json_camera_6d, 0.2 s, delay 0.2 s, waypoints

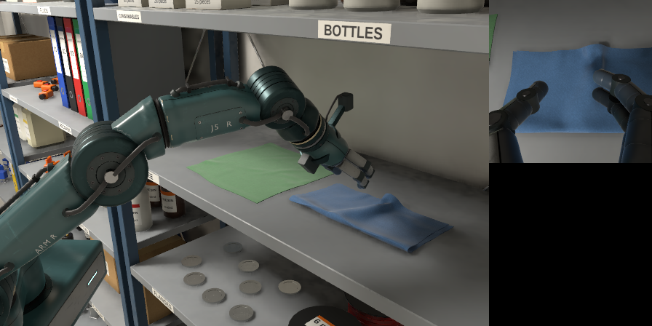R 172 18 787, 58 46 67, 64 25 -73, 40, tips 0 -28 122, 10 27 123, -10 27 123. Camera 1666, -4 -93 -36
{"arm": {"position": [0.172, 0.018, 0.787], "rotation": [0.505, -0.851, 0.147, 0.638, 0.253, -0.727], "gripper": 0.040, "thumb": [0.000, -0.028, 0.122], "index": [0.010, 0.027, 0.123], "middle": [-0.010, 0.027, 0.123]}}

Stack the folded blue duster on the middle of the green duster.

{"arm": {"position": [0.170, 0.018, 0.791], "rotation": [0.342, -0.876, 0.341, 0.750, 0.035, -0.660], "gripper": 0.040, "thumb": [0.000, -0.028, 0.122], "index": [0.010, 0.027, 0.123], "middle": [-0.010, 0.027, 0.123]}}
